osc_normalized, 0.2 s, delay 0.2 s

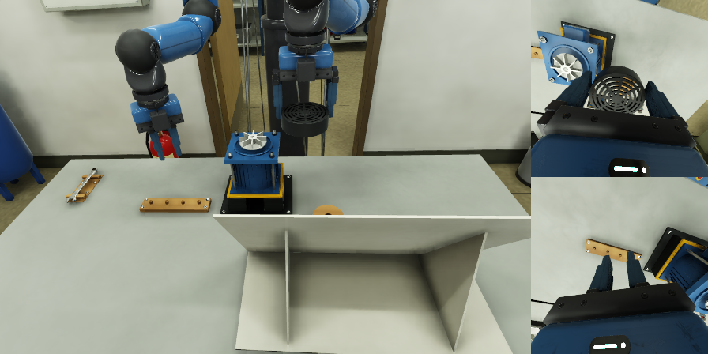R 459 -278 135, 0 0 -100, -45 89 0, 28. L 456 30 225, 0 0 -100, 0 100 0, 93. Camera 1042 -4 525, -78 -7 -63, -5 100 -6

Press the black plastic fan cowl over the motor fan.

[0.000, 0.000, 0.000, 0.000, 0.000, 0.000, 0.41, -0.023, -0.191, -0.002, -0.007, 0.000, -0.013, -0.91]
